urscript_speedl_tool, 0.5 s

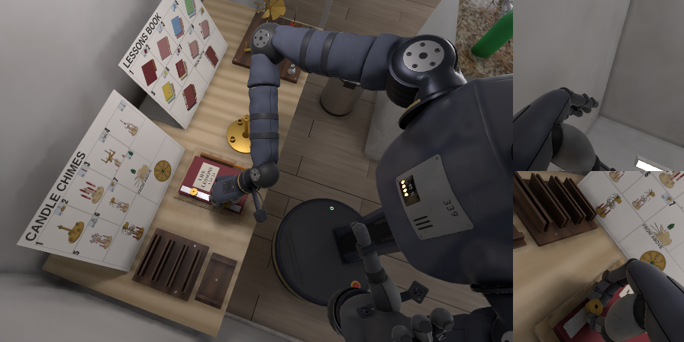R -46 848 227, 0 100 0, -100 0 -9, 13, tips 12 33 124, 24 61 125, 6 61 124, -10 42 56, -22 41 51. L 144 278 11, -30 -70 65, -11 70 70, 96, tips 15 12 123, 21 -106 124, 4 -106 125, -13 -107 122, -28 -104 102. Camera 898, 5 93 37, 100 -6 0

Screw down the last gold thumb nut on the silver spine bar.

speedl(in_tool([0.000, 0.002, -0.001, 0.00, 0.00, 0.20]), a=5) # right
rq_move(255) # right
set_thumb([0.003, 0.002, 0.000]) # right
set_index([0.000, -0.001, -0.002]) # right
set_middle([0.002, -0.003, -0.001]) # right
set_ring([-0.002, 0.002, -0.001]) # right
set_little([-0.001, 0.002, 0.000]) # right
speedl(in_tool([0.000, 0.000, 0.000, 0.00, 0.00, 0.00]), a=5) # left
rq_move(0) # left
set_thumb([0.000, 0.000, 0.000]) # left
set_index([0.000, 0.000, 0.000]) # left
set_middle([0.000, 0.000, 0.000]) # left
set_ring([0.000, 0.000, 0.000]) # left
set_little([0.000, 0.000, 0.000]) # left
